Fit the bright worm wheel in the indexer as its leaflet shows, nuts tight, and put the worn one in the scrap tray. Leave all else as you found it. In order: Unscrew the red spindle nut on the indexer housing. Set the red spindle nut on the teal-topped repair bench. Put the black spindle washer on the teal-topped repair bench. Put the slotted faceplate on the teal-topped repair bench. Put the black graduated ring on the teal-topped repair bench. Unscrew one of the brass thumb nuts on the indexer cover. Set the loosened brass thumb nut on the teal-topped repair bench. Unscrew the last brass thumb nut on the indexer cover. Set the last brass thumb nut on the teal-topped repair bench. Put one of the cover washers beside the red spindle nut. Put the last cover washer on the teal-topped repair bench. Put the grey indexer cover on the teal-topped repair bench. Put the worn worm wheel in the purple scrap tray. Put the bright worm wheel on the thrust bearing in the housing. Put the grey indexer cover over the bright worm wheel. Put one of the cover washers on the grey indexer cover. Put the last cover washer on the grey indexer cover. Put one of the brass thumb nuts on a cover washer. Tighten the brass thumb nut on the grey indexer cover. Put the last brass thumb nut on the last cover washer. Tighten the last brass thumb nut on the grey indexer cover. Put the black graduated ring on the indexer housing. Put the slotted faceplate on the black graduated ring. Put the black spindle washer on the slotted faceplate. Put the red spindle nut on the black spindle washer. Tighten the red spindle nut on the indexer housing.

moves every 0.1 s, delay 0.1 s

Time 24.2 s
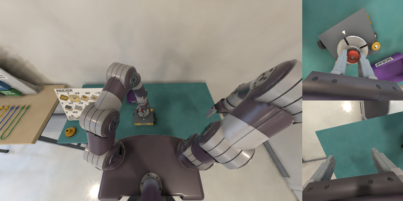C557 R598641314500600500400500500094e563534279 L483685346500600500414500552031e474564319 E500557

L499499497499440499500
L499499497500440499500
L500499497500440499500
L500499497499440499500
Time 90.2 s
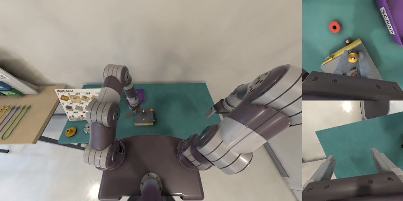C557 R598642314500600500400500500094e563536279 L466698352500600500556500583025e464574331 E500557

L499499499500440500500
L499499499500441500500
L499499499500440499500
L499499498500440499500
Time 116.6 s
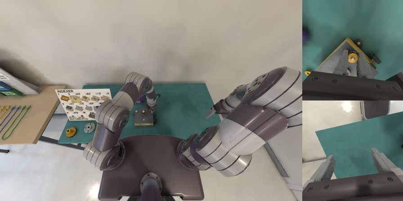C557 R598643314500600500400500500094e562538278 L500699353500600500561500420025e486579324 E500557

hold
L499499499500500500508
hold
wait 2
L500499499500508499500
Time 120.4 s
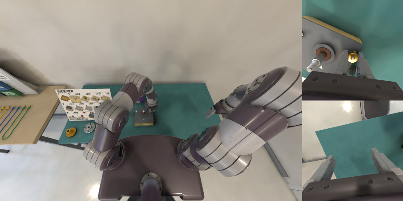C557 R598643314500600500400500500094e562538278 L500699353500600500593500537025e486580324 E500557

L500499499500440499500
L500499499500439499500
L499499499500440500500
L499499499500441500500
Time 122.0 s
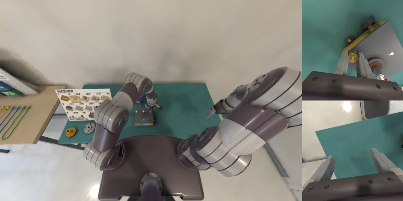C557 R598643314500600500400500500094e562537278 L500698353500600500432500426025e485580324 E500557

L501499498500440499500
L501499499500440499500
L501499499500441499500
L501499499500448499500
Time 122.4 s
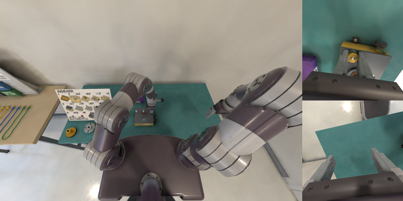C557 R598643314500600500400500500094e563537278 L500698353500600500515500401025e485580324 E500557

L501499499500470499500
hold
L501499499500499500500
hold
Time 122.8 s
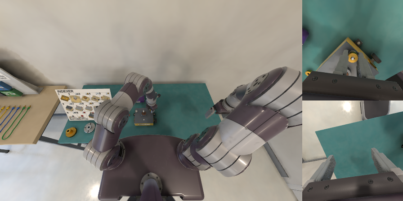C557 R598643314500600500400500500094e563538278 L500698353500600500560500420025e485579324 E500557

hold
L500499499500500500500
hold
hold
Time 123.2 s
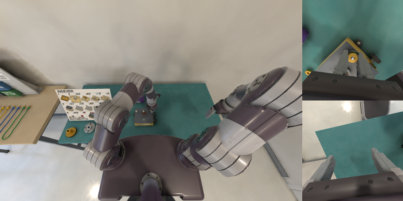C557 R598643314500600500400500500094e563538278 L500698353500600500561500421025e485580324 E500557

hold
L499499499500500500500
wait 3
L499499499500500500508
hold
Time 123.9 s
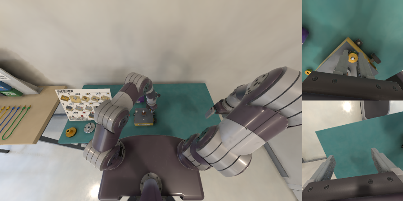C557 R598643314500600500400500500094e562538278 L499698353500600500561500421025e485580324 E500557

hold
hold
L499499499500502500500
L500499499501522499500
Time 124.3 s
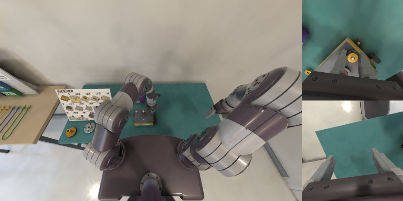C557 R598643314500600500400500500094e562537278 L499698353500600500561500421033e485580324 E500557

L501500499501545499500
L500500499500557500500
L499499499500560500500
L499499499500560500500
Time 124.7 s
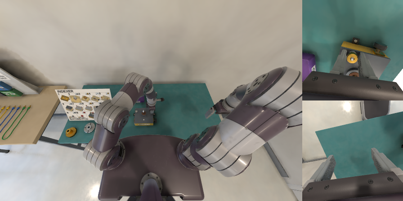C557 R598643314500600500400500500094e562537278 L500699353500600500499500400033e485580324 E500557

L499499499500559500500
L499499499500559500500
L499499498500560500500
L499499499500560500500
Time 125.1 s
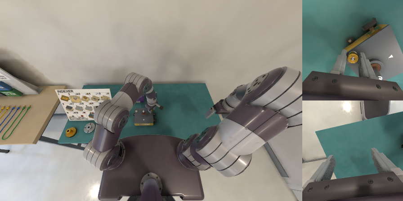C557 R598643314500600500400500500094e562537278 L500698353500600500421500438033e485580324 E500557

L499499499500560500500
L499500499500560501500
L499500499501560501500
L499499499500559500500
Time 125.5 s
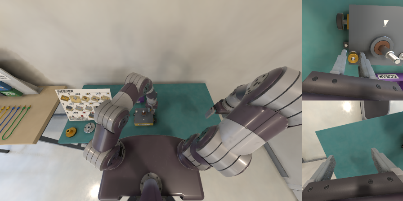C557 R598643314500600500400500500094e562538278 L500699353499600499403500524033e485580324 E500557

L499499499500559500500
L499499500500559500500
L499499499500560500500
L499499499501560500500
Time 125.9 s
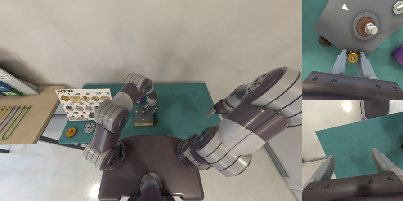C557 R598643314500600500400500500094e562537278 L500698353499600499457500590033e485580324 E500557

L499499499501559500500
L499499499500560500500
L499499499500560501500
L499499499501560500500
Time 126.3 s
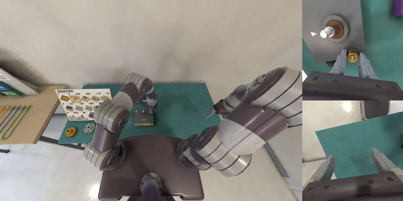C557 R598643314500600500400500500094e562537278 L500698353500600500533500594033e485580323 E500557

L499499499501559500500
L499499499500559500500
L499499499500558500490
L499499499500540500500
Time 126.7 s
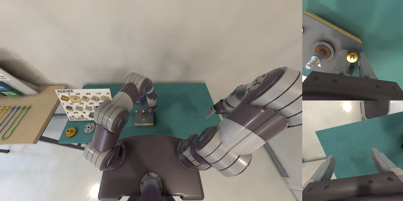C557 R598643314500600500400500500094e562538278 L500698353500600500594500533033e485580323 E500557

L500499500501516500500
hold
L500499500500498500500
L500499500500480499500
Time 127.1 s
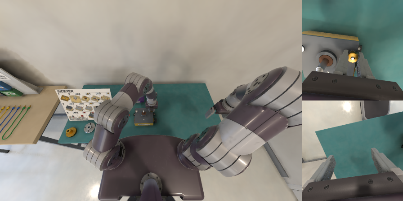C557 R598643314500600500400500500094e562538279 L500698353499600500600501498025e485580323 E500557

L500499500501456499500
L500499500501442500500
L500499500500439500500
L500499499500439499500
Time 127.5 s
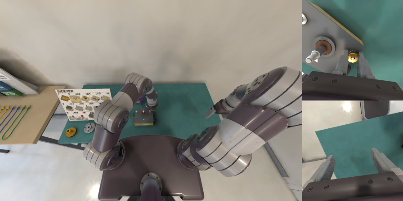C557 R598643314500600500400500500094e562538279 L500698353499600501587500549025e485580323 E500557

L499499499500439499500
L499499499500439499500
L499499499500440500500
L499499499500441500500
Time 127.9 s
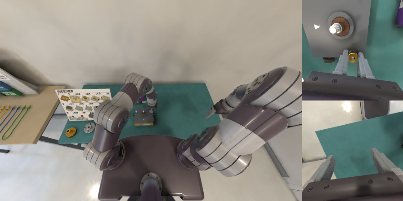C557 R598643314500600500400500500094e562538278 L500698353499600500504500600025e485580323 E500557

L499499499500441499500
L499499498500441499500
L499499498500440499500
L500499498500440500500
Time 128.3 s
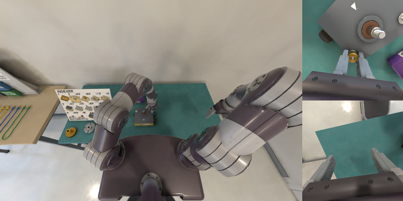C557 R598643314500600500400500500094e562537278 L500698353499600500425500566025e485580323 E500557

L500499498499440500500
L500499498500441499500
L500499498500441499500
L500499498500441499500
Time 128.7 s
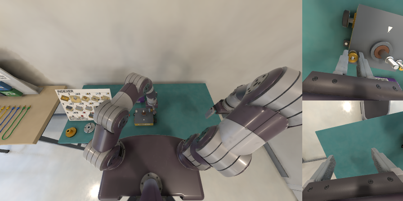C557 R598643314500600500400500500094e563537278 L500698353500600500400500494025e485580323 E500557

L500499498500440499500
L501499498500440499500
L501499498500440499500
L501499498500440499500
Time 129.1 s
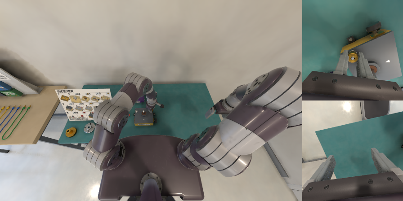C557 R598643314500600500400500500094e563537278 L500698353500600500452500412025e485580323 E500557

L501499498500440499500
L501499499500441499500
L501499499500442499500
L501499499500460499500
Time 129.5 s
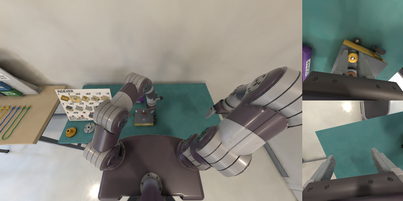C557 R598643314500600500400500500094e563537278 L500698353500600500538500408025e485580323 E500557

hold
hold
L501499499500500500500
hold
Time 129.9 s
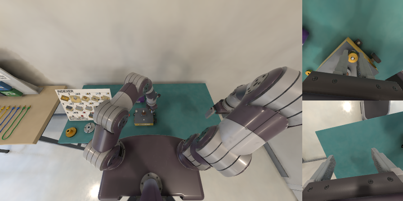C557 R598643314500600500400500500094e563538278 L500698353500600500560500420025e485580323 E500557

hold
L500499499500500500500
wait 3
L499499499500500500500
hold
hold
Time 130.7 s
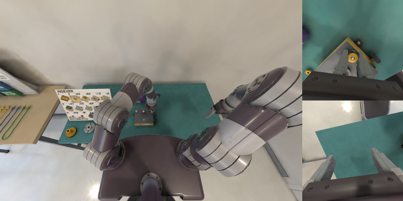C557 R598643314500600500400500500094e562538278 L500698353500600500561500421025e485580323 E500557

hold
hold
L499499499500500500508
hold
hold
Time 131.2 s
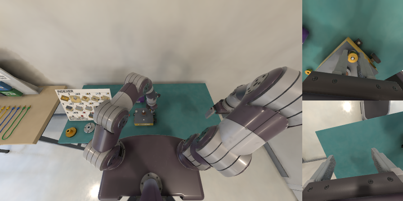C557 R598643314500600500400500500094e562537278 L499698353500600500561500421033e485580323 E500557

hold
L500499499501513499500
L501499499501536499500
L500499499500553500500
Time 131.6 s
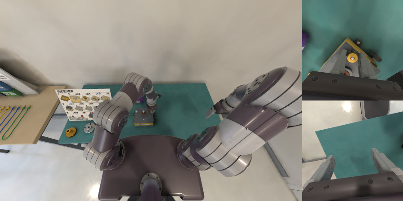C557 R598643314500600500400500500094e562537278 L500698353500600501549500413033e485579323 E500557

L499500499500559500500
L499500499500560500500
L499499499500560500500
L499499499500560500500
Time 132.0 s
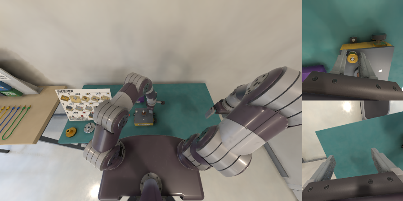C557 R598643314500600500400500500094e562538278 L500698353500600500464500407033e485580323 E500557

L499499499500560500500
L499499499500560500500
L499499499500560500500
L499499499500560500500
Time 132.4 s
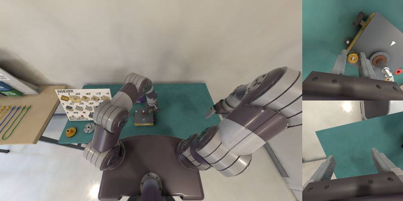C557 R598643314500600500400500500094e562537278 L500698353500600499405500470033e485580323 E500557

L499500499501559500500
L499500498501559500500
L499499498500559501500
L499499499500560501500
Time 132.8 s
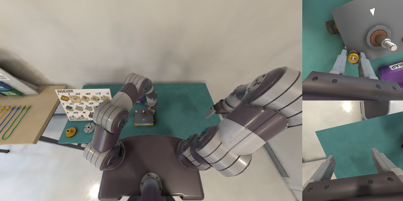C557 R598643314500600500400500500094e562538278 L500698353500600499417500555033e485580323 E500557

L499499499500560500500
L499499499500560500500
L499499499501560500500
L499499499501559500500
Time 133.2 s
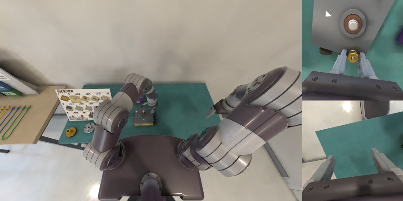C557 R598643314500600500400500500094e562538278 L500698353499600499492500600033e485580323 E500557

L498499499501559500500
L499499499500560500500
L499499499500559501500
L499499500501559501500
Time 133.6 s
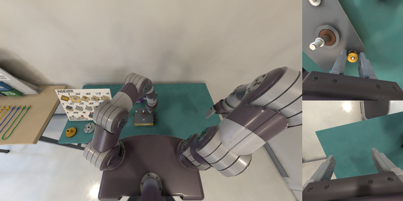C557 R598643314500600500400500500094e562537278 L500698353500600500573500569033e485580323 E500557

L499499499501560500500
L499499499500548500467
L499499499500524500500
hold
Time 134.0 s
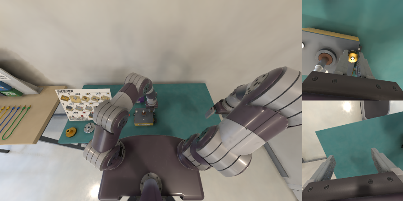C557 R598643314500600500400500500094e562537278 L500698353500600501600500500025e485580323 E500557

hold
L500499500500489500500
L500499500500466499500
L500499500500447499500
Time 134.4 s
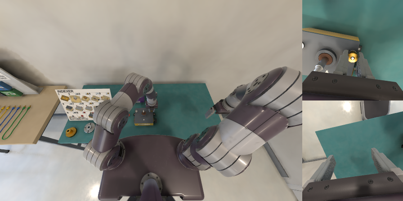C557 R598643314500600500400500500094e562538279 L500698353500600500599500511025e485580323 E500557

L500499500500440500500
L500499499500439499500
L499499499500440499500
L499499499500440500500
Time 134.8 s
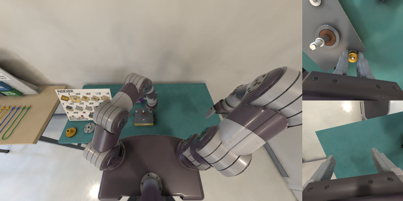C557 R598643314500600500400500500094e562538279 L500698353499600500565500576025e485580323 E500557

L499499499500440500500
L499499499500440499500
L499498499500441499500
L499498498500441500500
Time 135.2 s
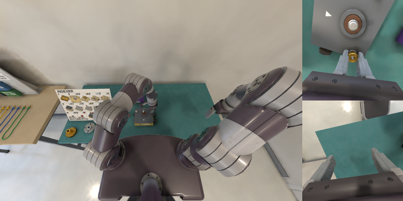C557 R598643314500600500400500500094e562537278 L500698353499600500469500595024e485580323 E500557

L499498498500440500500
L499498498500440499500
L500498498500440499500
L500498498500441500500
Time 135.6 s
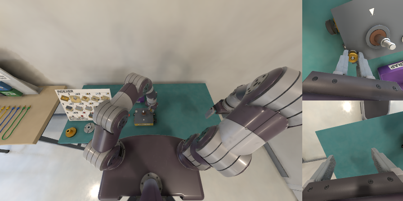C557 R598643314500600500400500500094e562537278 L500698353500600500407500535024e485580323 E500557

L500498498500440499500
L500498498500441499500
L500498498500440499500
L501497498500441499500
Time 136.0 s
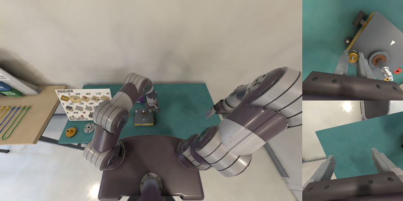C557 R598643314500600500400500500094e562537278 L500698353500600500414500449024e485580323 E500557

L501497498500440499500
L501498498500440499500
L501499499500440499500
L501499499500440499500
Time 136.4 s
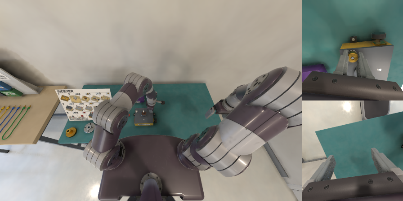C557 R598643314500600500400500500094e563537278 L500698353500600500486500401024e485579323 E500557

L501498499500441499500
L501498499500452499500
L501498499500475499500
hold
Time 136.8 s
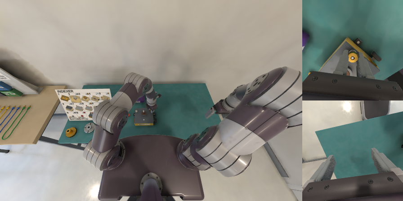C557 R598643314500600500400500500094e563538278 L500697353500600500558500419024e485579323 E500557

hold
L501496499
L501492499
L500487499
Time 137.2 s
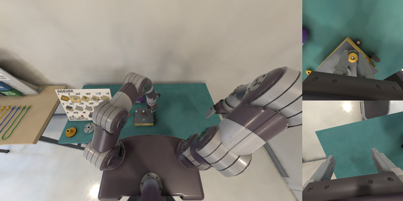C557 R598643314500600500400500500094e563537278 L500697353500600500560500420024e485579323 E500557

L502483500500505500500
L508483506500525500500
L516487513500546500500
L524497521500556500500
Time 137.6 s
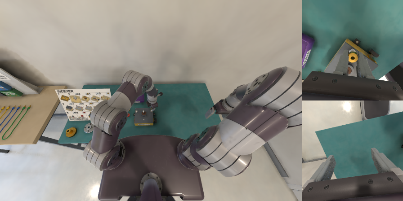C557 R598643314500600500400500500094e562538279 L502691355500600500538500408024e484575321 E500557

L530506526501558500500
L531517527501558499500
L528526524501558499500
L520531517501557499500
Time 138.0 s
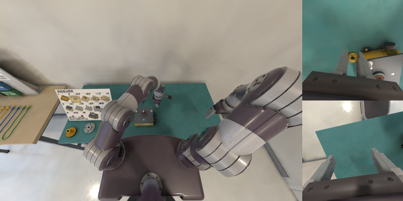C557 R598643314500600500400500500094e562537278 L515695366500600499454499411024e490585325 E500557

L512532510501558499500
L506528505501558499500
L502522502501554499500
L500517500501534500500
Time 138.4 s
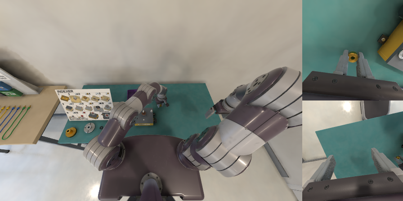C557 R598643314500600500400500500094e562537278 L520708371500600499403500477024e494602328 E500557

L499514500501512500500
L499511499
L499507499
L499505499
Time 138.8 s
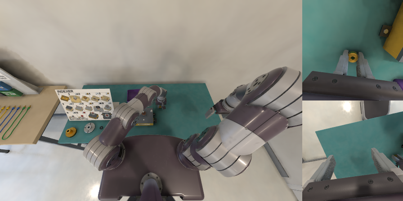C557 R598643314500600500400500500094e562537278 L520714371500600499400500497024e494608328 E500557

hold
L499501499
hold
hold
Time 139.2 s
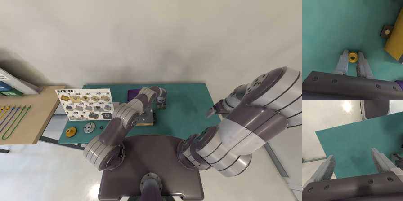C557 R598643314500600500400500500094e562537278 L520715371500600499400500497024e494610328 E500557

L499499499
hold
hold
hold
L499499499500500500516
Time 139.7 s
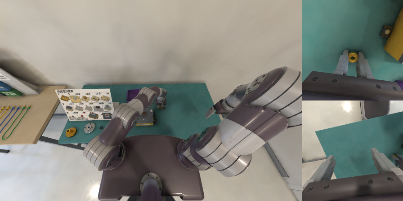C557 R598643314500600500400500500094e562537278 L520715371500600499400500497024e494610328 E500557

hold
hold
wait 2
L499496499
L499492499
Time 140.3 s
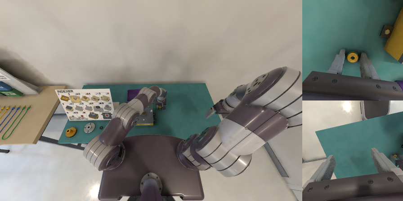C557 R598643314500600500400500500094e562537278 L520715371500600499400500497040e494610328 E500557

L499487499
L498482498
L496475498
L489470496500500500496
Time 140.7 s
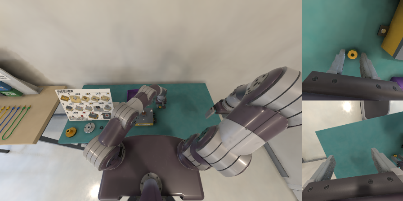C557 R598643314500600500400500500094e562537278 L520710371500600499400500497040e494605328 E500557

L480465493
L472463490
L465464487
L460468486
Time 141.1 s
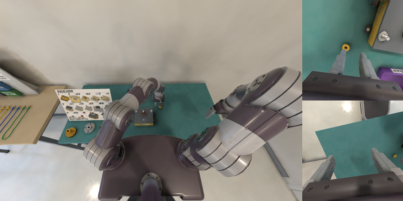C557 R598643314500600500400500500094e562537278 L514698369500600500400500497036e489588326 E500557

L457472485
L454477484
L452481483
L450487482
